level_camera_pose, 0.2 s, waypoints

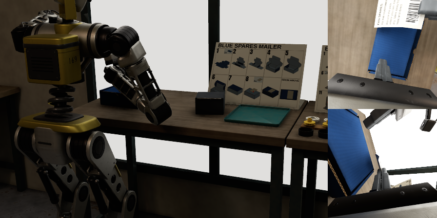R -131 402 2014, 43 23 87, 10 -97 20, 0. L -221 425 2128, 23 97 -13, -49 0 -87, 0. Base. Camera 541, -1 27 96, 100 3 0
R467601754543523587510403520000 L445606782523597487451500413000 B500500500

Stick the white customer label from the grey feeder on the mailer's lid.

R456601758544523587511403521000 L445606782524597489452501412000
